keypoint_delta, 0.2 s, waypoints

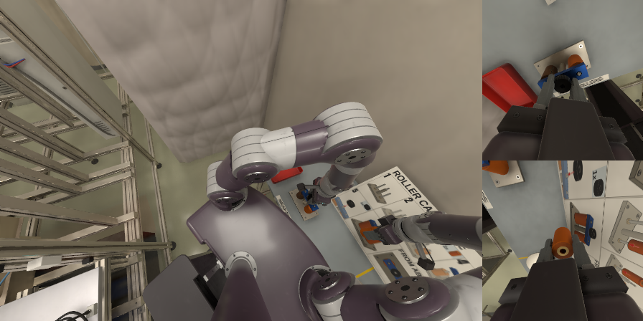R 489 654 36, 0 100 0, 93 0 37, 38. L 305 697 177, 0 100 0, -24 0 -97, 33. Base. Camera 1687, 0 89 46, 100 0 0

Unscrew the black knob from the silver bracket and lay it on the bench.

R500500500512499505487499495 L498500501523500512478500487 B500500500
